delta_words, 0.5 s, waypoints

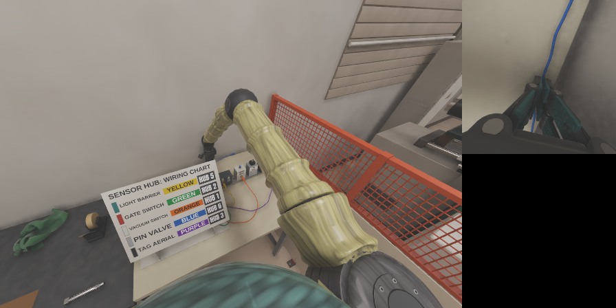R -158 797 828, -6 99 13, -43 -14 89, 3. Base. Camera 1676, 0 65 76, 100 0 0

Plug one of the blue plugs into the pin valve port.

R right 5 up 6 near 9 ccw 2 close 3 B500500500
